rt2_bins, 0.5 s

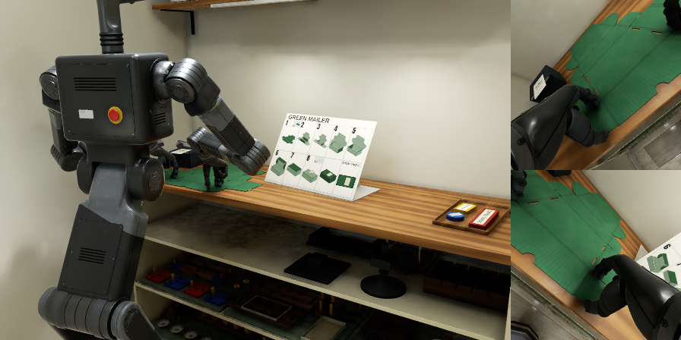R 437 -66 839, -5 -2 -100, 100 -8 -5, 52, tips 15 14 124, 24 81 125, 6 80 125, -10 40 66, -21 39 59. L 496 185 839, -3 5 -100, -92 38 5, 52, tips 15 -13 124, 24 -80 125, 6 -80 125, -10 -40 66, -22 -39 59. Base. Camera -1189 -927 1367, 89 37 -25, 38 -92 -3

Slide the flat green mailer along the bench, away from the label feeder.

0 122 130 128 128 128 128 126 128 128 128 128 128 128 128 128 128 128 128 128 128 128 128 121 130 129 128 128 128 122 128 128 128 128 128 128 128 128 128 128 128 128 128 128 128 128 128 128
